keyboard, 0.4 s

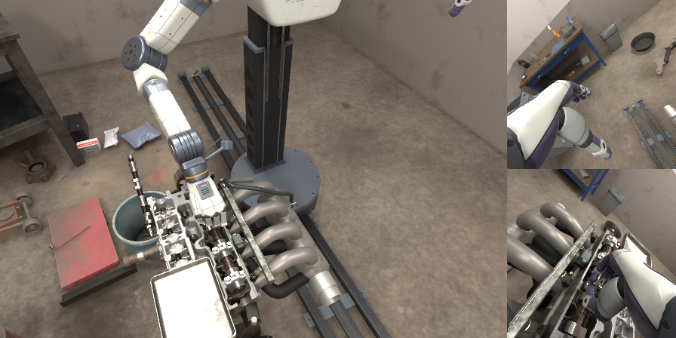R -106 735 490, 0 100 0, 48 0 -88, 0, tips 18 35 106, 19 56 108, 6 43 69, -10 40 62, -21 40 56. L 364 216 507, 0 100 0, -44 0 90, 96, tips 15 12 123, 21 -106 124, 4 -106 125, -13 -107 122, -28 -104 102. Base. Camera 1474, -1 74 68, 100 1 0

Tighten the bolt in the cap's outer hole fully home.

R> a2 r1 w1 e42 thumb 0 4 -2 index 0 -3 -1 middle 0 0 -3 ring 0 1 -3 little 0 1 -2
